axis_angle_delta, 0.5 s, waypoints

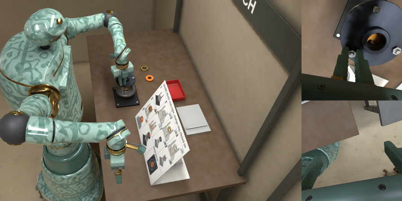R 330 -465 319, 1 0 -100, 0 -100 0, 110. L 365 135 160, 0 0 -100, 94 33 0, 12. Base. Camera 347 -1014 1290, 10 66 -74, 99 -10 5

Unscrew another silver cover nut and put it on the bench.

right position: 0.0 0.0 0.0
left position: 0.0 0.0 0.1; rotation: 0.00 0.00 1.00 66.3; gripper: 0.9
base: 0.0 0.0 0.0
